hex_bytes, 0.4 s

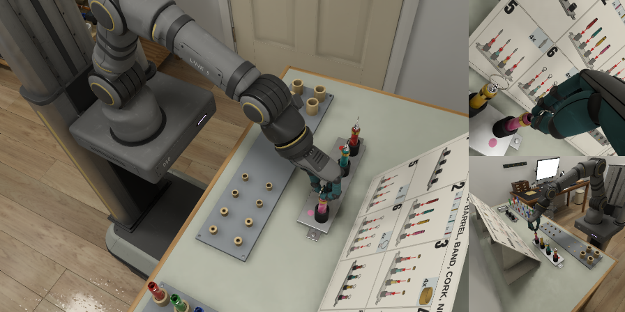R 83 670 398, -2 100 -3, 81 0 -59, 0, tips 13 32 104, 20 44 105, 5 46 106. Base. Camera 1636, -9 80 59, 99 12 0

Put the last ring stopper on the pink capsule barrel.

83480A823784643800FFF7FD80D7F5800800800800800800800800800
